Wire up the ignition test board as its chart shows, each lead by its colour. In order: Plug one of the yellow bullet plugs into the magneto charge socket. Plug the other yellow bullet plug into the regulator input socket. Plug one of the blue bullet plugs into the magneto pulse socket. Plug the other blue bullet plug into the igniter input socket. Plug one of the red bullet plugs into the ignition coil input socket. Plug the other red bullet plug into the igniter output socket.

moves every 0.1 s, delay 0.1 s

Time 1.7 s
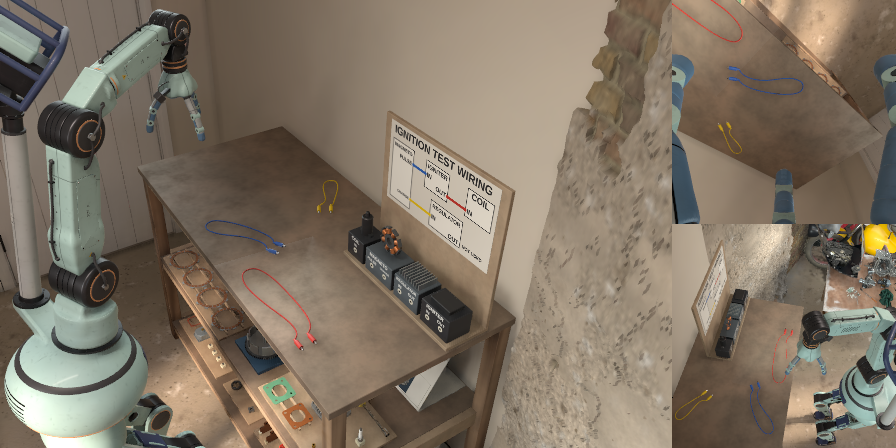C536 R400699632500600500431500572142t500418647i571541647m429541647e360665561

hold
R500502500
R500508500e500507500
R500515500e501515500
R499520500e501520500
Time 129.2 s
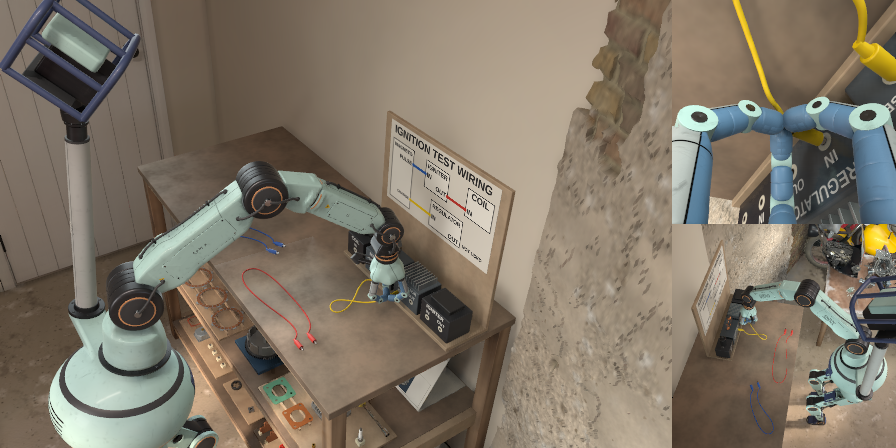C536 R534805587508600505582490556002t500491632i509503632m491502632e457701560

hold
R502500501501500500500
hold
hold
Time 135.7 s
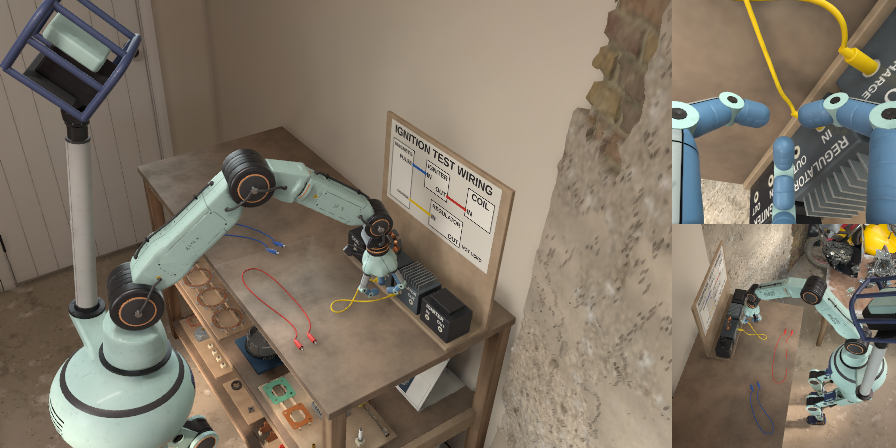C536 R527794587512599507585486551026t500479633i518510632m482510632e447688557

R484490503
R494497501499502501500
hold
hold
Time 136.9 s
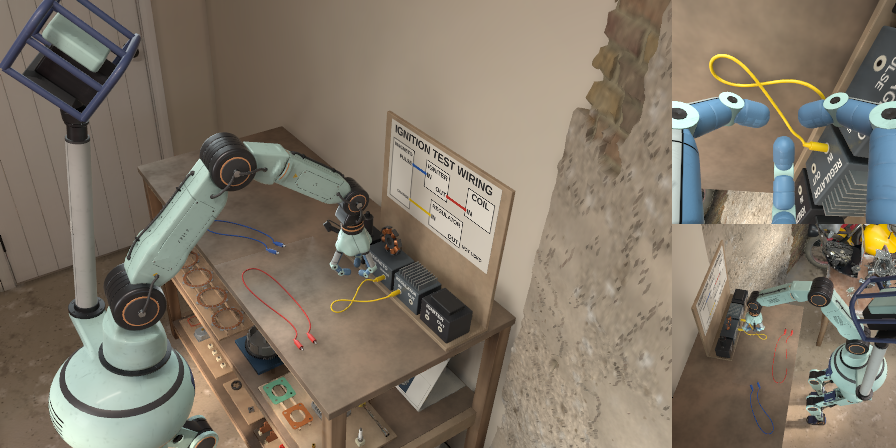C536 R509790600507600502596492526026t500479633i518510632m482510632e438683563

R464501537500516502500
R465500537500516502500
R466500534499515502500
R464502534499515503500
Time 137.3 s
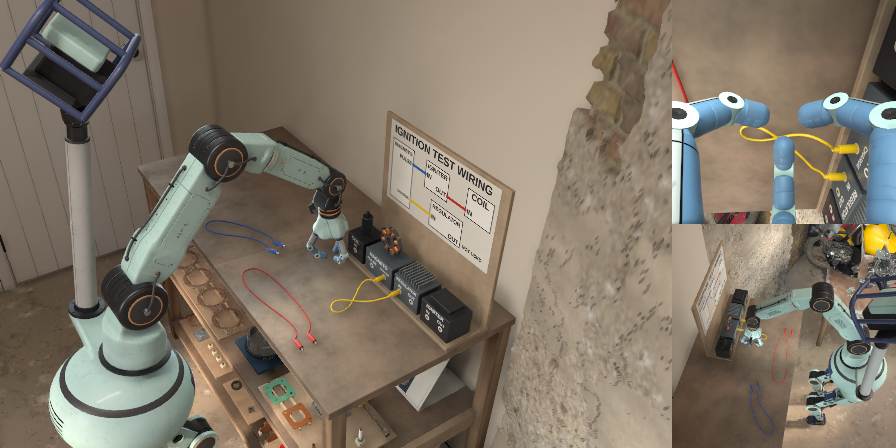C536 R495790614505600500600495505026t500479633i518510632m482510632e433682568

R464501535500514502500
R464500535500513502500
R464502533499512502500
R464505532499512502500
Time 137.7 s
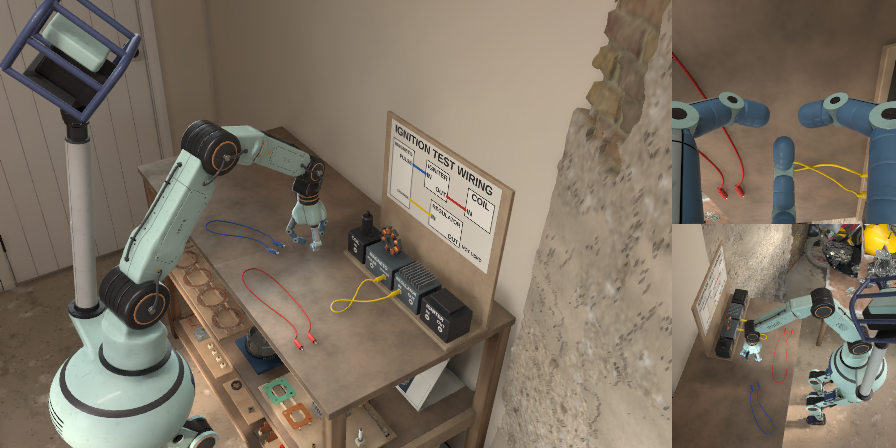C536 R477791631502600498598498481026t500479633i518510632m482510632e427683576

R463510530500512502500
R462515529500511502500
R463517527499509501500
R467517524499508501500
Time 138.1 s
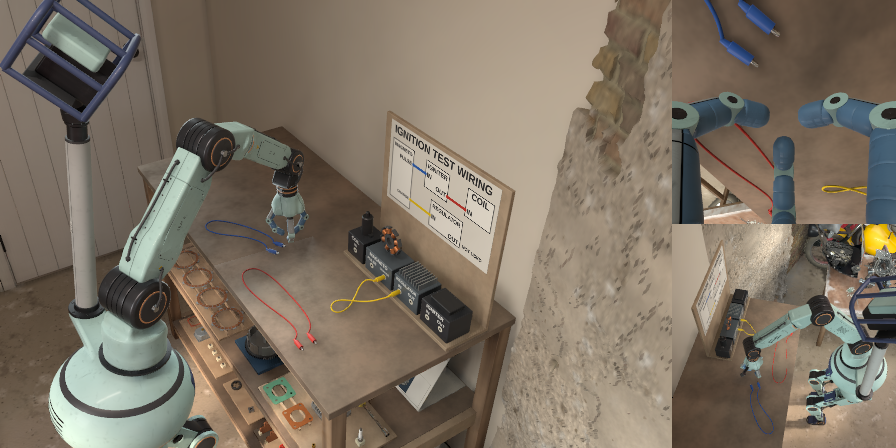C536 R463795643500600496594499466026t500479633i518510632m482510632e424686582

R473515519500507501500
R479512513500505501500
R486508508500503501500
R492505505
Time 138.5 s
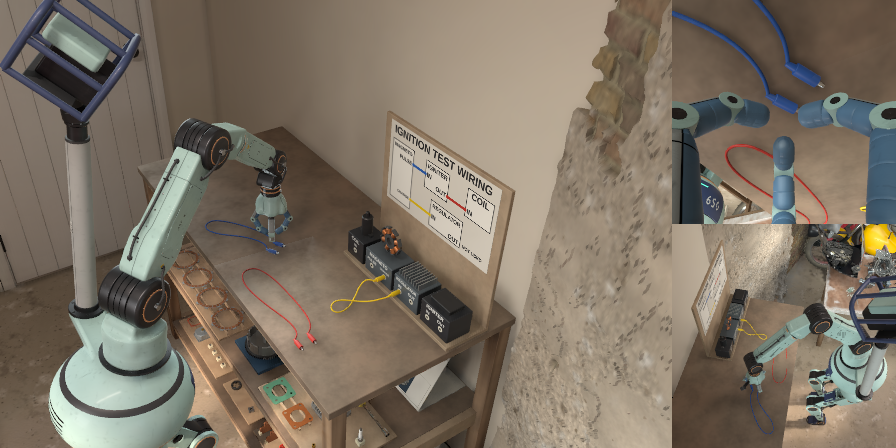C536 R449801651498600495590499456026t500479633i518510632m482510632e421690590

R497502503501501500500
hold
R500500500500500500500
hold
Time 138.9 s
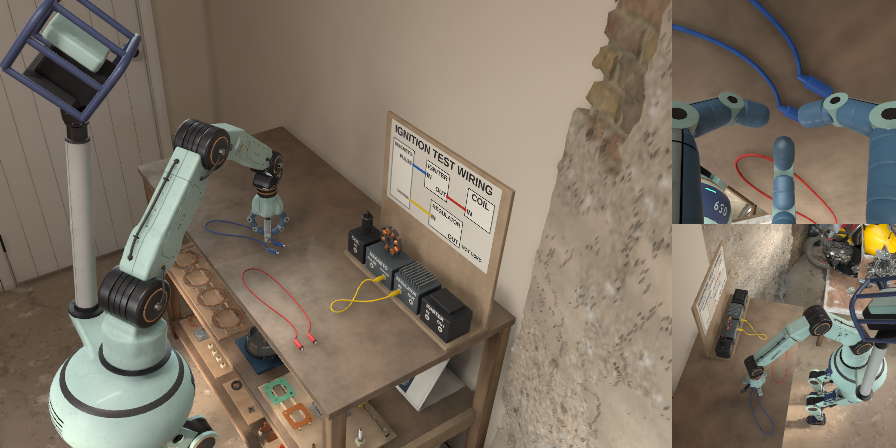C536 R448802652498600495589500455026t500479633i518510632m482510632e421690590

hold
R501500501
R503501502
R505503504499500501500
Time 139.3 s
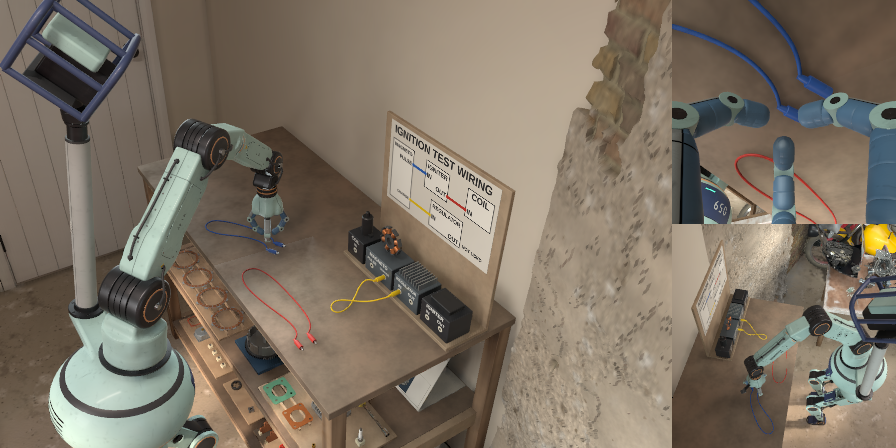C536 R448802653498600495590500456026t500479633i518510632m482510632e421690590

R506505507
R507506509499499501500
R507508508498499500500
R506511507
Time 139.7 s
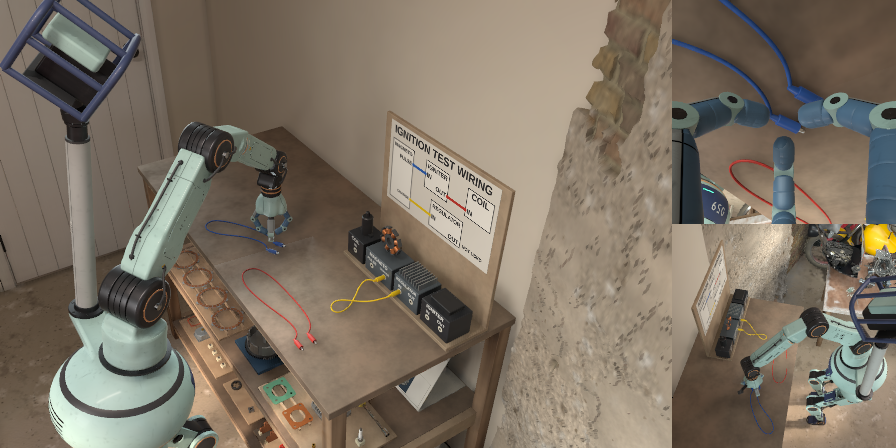C536 R451804655497600494590500456026t500479633i518510632m482510632e423694593

R505512506
R503512503500500501500
R500512501
R500511500
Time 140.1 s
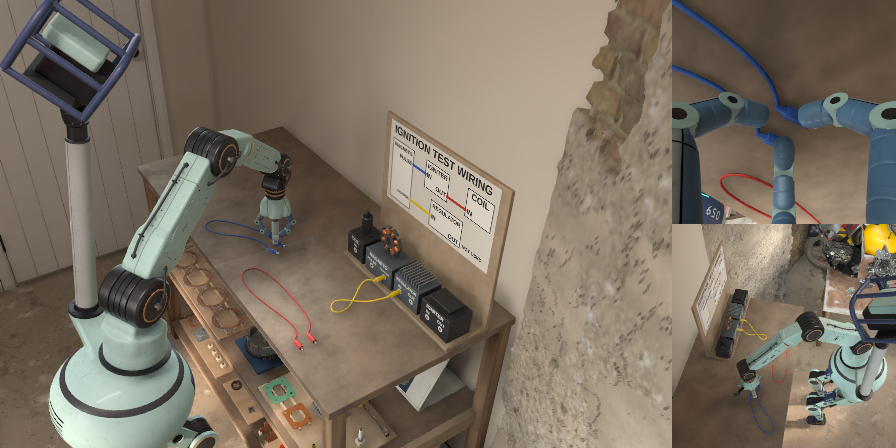C536 R453809657496600492590500456026t500479633i518510632m482510632e425699597

R500510500
R500507500
R500504500
hold
